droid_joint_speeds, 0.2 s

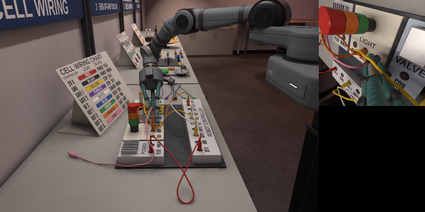R joints 60 -24 87 47 3 97 -139, 508 -214 75, -5 71 -70, 82 -37 -43, 16. Torso joints 858. Base. Camera 474 678 475, 1 -93 -37, -100 0 -2

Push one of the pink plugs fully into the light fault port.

[0.10, -0.13, -0.19, 0.23, 0.05, -0.06, 0.02, 0.93, 0.000, 0.000, 0.000, 0.00]
